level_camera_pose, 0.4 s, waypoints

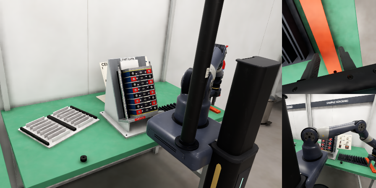R 548 672 1466, 0 100 0, 81 0 59, 44. Base. Camera 704, 3 40 92, 100 -8 0
R637668617500600500581500559044 B500500500

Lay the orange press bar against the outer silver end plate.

R637672617500600500581500559045
